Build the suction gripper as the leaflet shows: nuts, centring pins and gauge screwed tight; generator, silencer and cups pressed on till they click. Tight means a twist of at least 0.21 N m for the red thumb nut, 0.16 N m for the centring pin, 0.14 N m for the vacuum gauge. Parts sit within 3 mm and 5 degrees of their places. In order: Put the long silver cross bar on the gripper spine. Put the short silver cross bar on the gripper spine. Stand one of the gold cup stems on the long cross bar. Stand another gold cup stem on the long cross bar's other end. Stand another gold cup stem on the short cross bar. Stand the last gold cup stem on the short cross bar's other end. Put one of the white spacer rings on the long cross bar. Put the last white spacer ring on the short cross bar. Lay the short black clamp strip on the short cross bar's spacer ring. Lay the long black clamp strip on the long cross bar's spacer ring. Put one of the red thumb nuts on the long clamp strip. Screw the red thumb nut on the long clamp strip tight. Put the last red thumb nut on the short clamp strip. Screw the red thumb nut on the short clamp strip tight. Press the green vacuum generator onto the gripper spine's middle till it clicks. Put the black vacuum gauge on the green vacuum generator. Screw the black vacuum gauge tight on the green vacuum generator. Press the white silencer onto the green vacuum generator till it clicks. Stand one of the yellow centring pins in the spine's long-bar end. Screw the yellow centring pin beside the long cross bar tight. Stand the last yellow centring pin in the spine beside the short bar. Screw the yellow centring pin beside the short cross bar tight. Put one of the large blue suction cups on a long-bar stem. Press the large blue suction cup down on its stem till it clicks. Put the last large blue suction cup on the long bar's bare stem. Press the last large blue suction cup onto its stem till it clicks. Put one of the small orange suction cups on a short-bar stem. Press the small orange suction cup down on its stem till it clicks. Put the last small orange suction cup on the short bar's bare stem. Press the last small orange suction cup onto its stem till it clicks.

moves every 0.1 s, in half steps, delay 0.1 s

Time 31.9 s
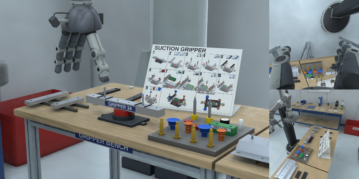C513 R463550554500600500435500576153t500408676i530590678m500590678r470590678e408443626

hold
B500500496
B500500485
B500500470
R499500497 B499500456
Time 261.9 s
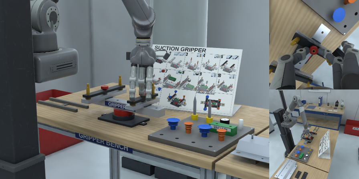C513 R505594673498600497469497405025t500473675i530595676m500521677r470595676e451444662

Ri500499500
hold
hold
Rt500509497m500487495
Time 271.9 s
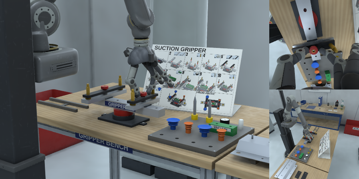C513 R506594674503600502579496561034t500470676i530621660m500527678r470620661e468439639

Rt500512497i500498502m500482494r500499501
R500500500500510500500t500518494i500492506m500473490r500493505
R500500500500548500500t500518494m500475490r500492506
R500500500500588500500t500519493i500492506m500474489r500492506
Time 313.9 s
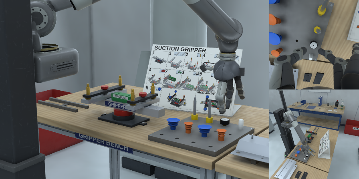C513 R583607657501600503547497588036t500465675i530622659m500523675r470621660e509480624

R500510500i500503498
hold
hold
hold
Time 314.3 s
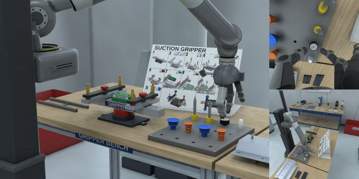C513 R583609657502600503547497588045t500465676i530625657m500533678r470625657e509480624

hold
R500520500
R500538500
R499542502
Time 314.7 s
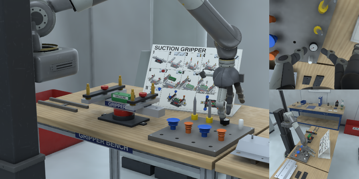C513 R583614657502600503547497588045t500465676i530625657m500533678r470625657e510483625

R502530501502500501500
R500518500
hold
hold
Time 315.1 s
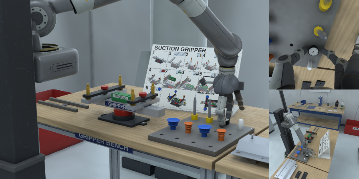C513 R583618657501600504547496588045t500465676i530625657m500533678r470625657e511487625

hold
Rt500505500m500495500
hold
hold
Rt500505500m500495500
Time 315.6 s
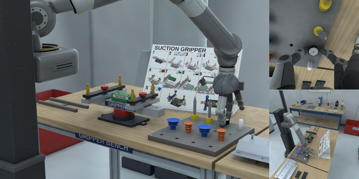C513 R583618657501600504547496588037t500469676i530625657m500529678r470625657e511487625

Rt500505500m500496500
Rt500499500m500496500
Rt500501500m500499500
Rt500506498i500497502m500492497r500497503
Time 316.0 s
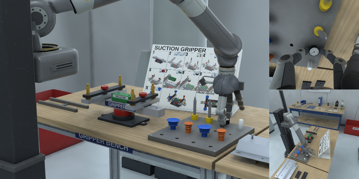C513 R583618657501600504547496588034t500470676i530625657m500526678r470625657e511487625

Rt500512497i500493506m500484495r500493506
Rt500516495i500493506m500479492r500493506
Ri500492506m500480493r500492506
Rt500515495i500492506m500480493r500492506
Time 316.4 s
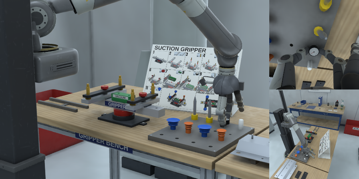C513 R583618657501600504547496588030t500472676i530617663m500525677r470618663e511487625

Ri500492506r500492506
Ri500492505r500492505
Ri500492505r500492505
R500486500i500492505r500492505
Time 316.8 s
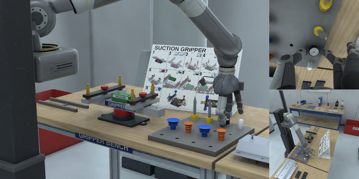C513 R583618657501600503547496588030t500472676i530607670m500525677r470608669e511487625

R500464500i500492505r500492505
R497438501i500492504r500492505
R490412502
R479396506
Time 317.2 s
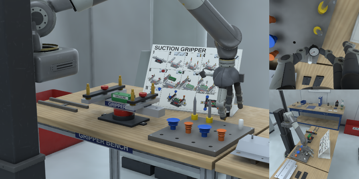C513 R582602657502600504547496588030t500472675i530598675m500525677r470599675e508477624

R465392512i500497501m500479493
R446400520
R427414527
R414432531
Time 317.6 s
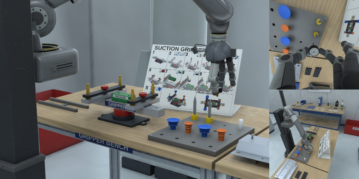C513 R569582662503600504547495588030t500472675i530595676m500525677r470598676e496458624

R400450536
R392468539
R387482541
R388492539e446460510
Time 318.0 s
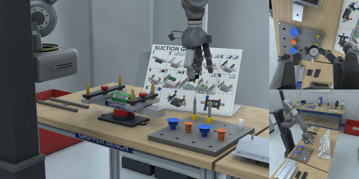C513 R545575670502600504547496588030t500472675i530595676m500525677r470598676e481444626

R388498539e449466509
R388500539e449468513
R390500540e450472516
R388502539e450476516
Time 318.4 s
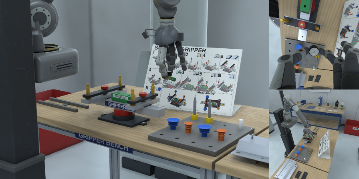C513 R523575678502600504547496588030t500472675i530595676m500525677r470598676e469436629

R389502537e452478517
R390506538e455482518
R390514538e463488522
R396526536e471496528
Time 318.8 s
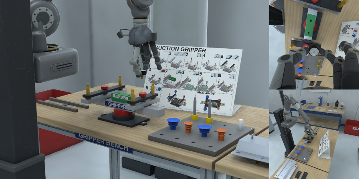C513 R498577687502600504547496588030t500472675i530595676m500525677r470598676e459432633

R406538534e483506536
R426546524
R455548514
R479540507
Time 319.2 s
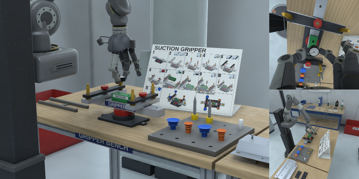C513 R482587692502600503547496588030t500472675i530595676m500525677r470598676e457435642

R494526504
R498512499
hold
hold
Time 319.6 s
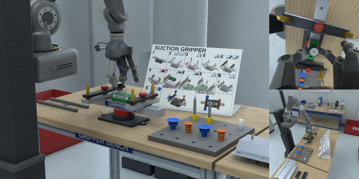C513 R481590693501600503547496588030t500472675i530595676m500525677r470598676e458437644

R502500501
hold
R500500500
hold
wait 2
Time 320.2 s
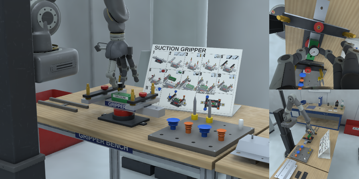C513 R481591693501600504547496588030t500472675i530595676m500525677r470598676e459437644

R498504499504500497500
R497506496506500496500
R499508497504500497500
R501508498
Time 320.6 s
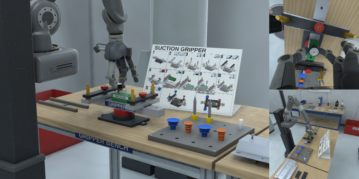C513 R481592692503600506546493588030t500472675i530595676m500525677r470598676e458436645

R500508500
R500508500
hold
hold
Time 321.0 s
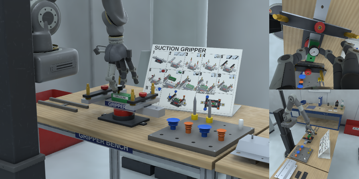C513 R481593692503600506546493588030t500472675i530595676m500525677r470598676e459437646

R500500500
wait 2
R500504500
R500508500
R500506500
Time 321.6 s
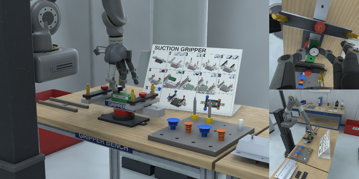C513 R481594692503600506546493588030t500472675i530595676m500525677r470598676e459438647

hold
hold
R498502499500548500500
R497502501500596500500
R497502501500612500500
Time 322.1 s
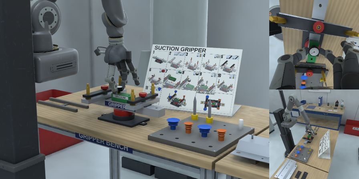C513 R481595692505600505567493574030t500472675i530595676m500525677r470598676e454438650

R499500502500606500500
R499500502498564499500
R499502502498522499500
hold
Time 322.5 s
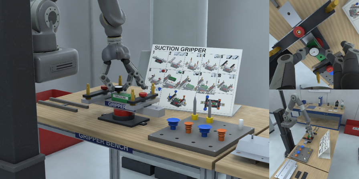C513 R481595692507600501597493522030t500472675i530595676m500525677r470598676e448438655

hold
Rt500511497m500484495
R500500500500498500500t500504499m500494499
Rt500499500m500501500
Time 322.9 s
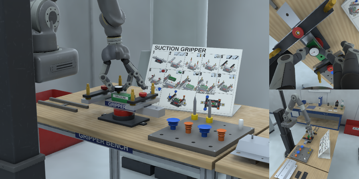C513 R481594692507600501597493522030t500472675i530595676m500525678r470598676e448438655

R500500500500492500500t500498500m500502500
R500496500501464498500t500497500m500503500
R500490500502434496500
R501490498504422497500t500498500
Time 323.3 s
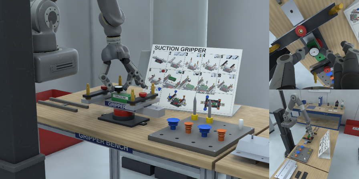C513 R481593693508600504588491547036t500469676i530595676m500529678r470598676e449437652

R501496498504420497500
R503504499504418497500i500513493m500501500r500512493
R502510501503424499500t500499500i500520489r500515491
R502508501502456501500i500519489m500501500r500515491
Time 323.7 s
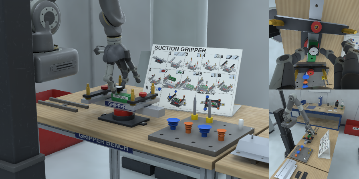C513 R481594693506599510544488589038t500468676i530605671m500529678r470606671e458437646

R502502501502486501500i500514490r500513491
Rr500509493
R498500499500502500500i500505496
Rr500504497
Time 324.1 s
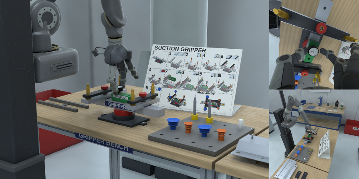C513 R481594693505599511538488592040t500467676i530619661m500530678r470618663e459437645

Rr500505496
Rt500504500i500505496m500496500r500507494
Rt500504499i500503497m500494498r500504496
R500500500500502500500t500514496i500498502m500479493r500499500
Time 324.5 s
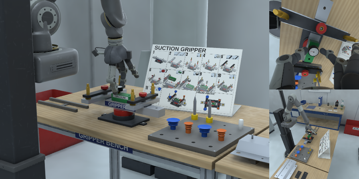C513 R481594693505599511538488592035t500469676i530624658m500527678r470623658e459437645

Rt500523491i500493506m500466485r500495504
R500500500500510500500t500529489i500492506m500461481r500492506
R500498500500544500500t500527489i500492506m500463482r500492506
R500498500500582500500t500526490i500492506m500464483r500492506
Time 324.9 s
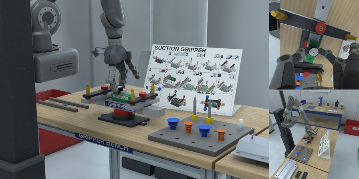C513 R481595693506599510553488584029t500471675i530615665m500524676r470616664e457437647

R500498500500598500500t500524491i500492505m500466485r500492505
R500498500500602500500t500523492i500492505m500468486r500492505
R500498500499606497500t500522492i500492505m500469487r500492505
R500498500499606497500t500521493i500492505m500470488r500492505e447510541
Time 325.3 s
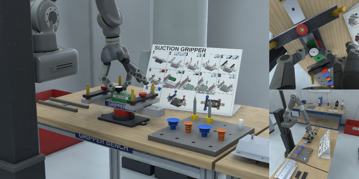C513 R481595693512599501599488511030t500471675i530605671m500524677r470606670e444438657

R500498500498606499500i500492504r500492505
R501498498500608500500t500520493i500495502m500471488r500491504
R500500500501608498500i500497501m500472489r500493503
R500500500498608499500t500519493i500496502m500474489r500495502
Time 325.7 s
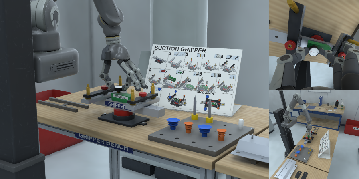C513 R481595693510599493580488441030t500471675i530598675m500524677r470597675e435441665

R500498500500608500500t500519494m500474490
R500500500500608500500t500518494m500475490
R500500500500606500500
R500500500498604499500
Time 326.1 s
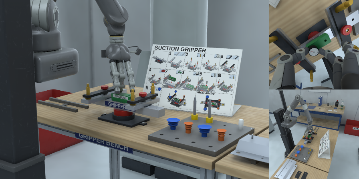C513 R481595692501599488509488401030t500471675i530595676m500524677r470595676e430446672

R500500500498570499500t500517494m500476491
R500500500500524500500
hold
hold
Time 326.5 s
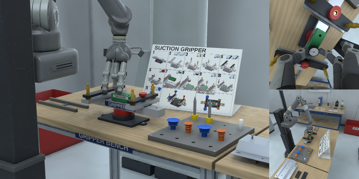C513 R481595692497599488478488403030t500471675i530595677m500524677r470595676e428448674

Rt500510497m500485495
R498498499500490500500t500502500m500497500
R498496499500452500500t500499500m500501500
R498494499500412500500t500498500m500502500
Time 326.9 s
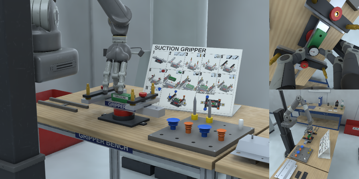C513 R481594692499599488494488401033t500470676i530595677m500526678r470595676e428447673

R498494499500394500500
R500494500500390500500
R501496498500392500500
R501496498500392500500
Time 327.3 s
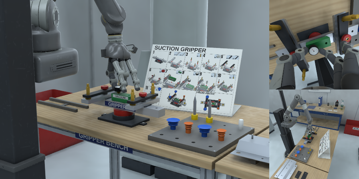C513 R481593692508599491570488429035t500468676i530595677m500527677r470595676e432442666

R498498499500392500500e537478460
R500498500500394500500
R501500498502394501500
R501502498502392501500
